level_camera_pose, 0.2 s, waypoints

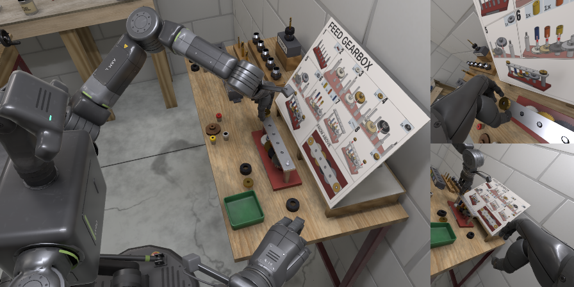R 75 616 272, 32 86 39, 55 -50 67, 51, tips 15 14 124, 23 79 126, 6 79 125, -10 40 66, -21 39 59. L 85 674 717, 1 100 0, -44 0 -90, 23, tips 15 -21 124, 15 -73 126, 7 -44 74, -10 -40 66, -21 -39 60. Base. Camera 782, -8 74 66, 99 10 0
R519654318532586539555450567051t500500500i500500500m500500500r500500500l500500500 L521668429501600500456500410023t500500500i500500500m500500500r500500500l500500500 B500500500

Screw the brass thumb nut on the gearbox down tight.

Rt500501500i500501499m500499500l500500499 L521668429500600500491500400022t500499500
